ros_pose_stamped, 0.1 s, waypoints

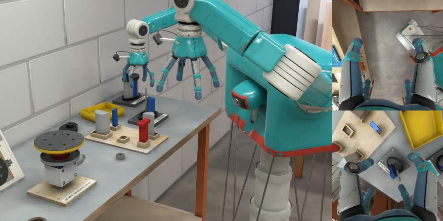R 369 -490 187, 0 0 -100, -68 -73 0, 80, tips 0 -47 123, 62 0 123, 0 47 123, -62 0 123. L 418 276 419, 0 0 -100, 0 -100 0, 126, tips 0 73 123, 73 0 123, 0 -73 123, -73 0 123. Base. Camera 796 1379 801, -26 -90 -36, -96 28 1
right_pose: {position: {x: 0.3686, y: -0.4902, z: 0.1874}, orientation: {x: -0.930, y: 0.367, z: -0.002, w: 0.001}}
right_gripper: {position: 0.0802}
right_thumb: {thumb_x: 0.0000, thumb_y: -0.0469, thumb_z: 0.1231}
right_index: {index_x: 0.0616, index_y: 0.0000, index_z: 0.1232}
right_middle: {middle_x: 0.0000, middle_y: 0.0467, middle_z: 0.1234}
right_ring: {ring_x: -0.0616, ring_y: 0.0000, ring_z: 0.1232}
left_pose: {position: {x: 0.4176, y: 0.2756, z: 0.4191}, orientation: {x: 1.000, y: 0.000, z: 0.000, w: 0.000}}
left_gripper: {position: 0.1261}
left_thumb: {thumb_x: 0.0000, thumb_y: 0.0727, thumb_z: 0.1231}
left_index: {index_x: 0.0728, index_y: 0.0000, index_z: 0.1231}
left_middle: {middle_x: 0.0000, middle_y: -0.0728, middle_z: 0.1231}
left_ring: {ring_x: -0.0728, ring_y: 0.0000, ring_z: 0.1231}
base: {forward: 0.0000, left: 0.0000, turn_left: 0.000}

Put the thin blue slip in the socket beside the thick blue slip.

right_pose: {position: {x: 0.4430, y: -0.4616, z: 0.1741}, orientation: {x: -0.932, y: 0.364, z: -0.006, w: -0.009}}
right_gripper: {position: 0.0807}
right_thumb: {thumb_x: 0.0000, thumb_y: -0.0473, thumb_z: 0.1229}
right_index: {index_x: 0.0525, index_y: 0.0000, index_z: 0.1232}
right_middle: {middle_x: 0.0000, middle_y: 0.0475, middle_z: 0.1234}
right_ring: {ring_x: -0.0525, ring_y: 0.0000, ring_z: 0.1232}
left_pose: {position: {x: 0.4179, y: 0.2760, z: 0.4189}, orientation: {x: 1.000, y: 0.000, z: 0.000, w: 0.000}}
base: {forward: 0.0000, left: -0.0001, turn_left: 0.000}
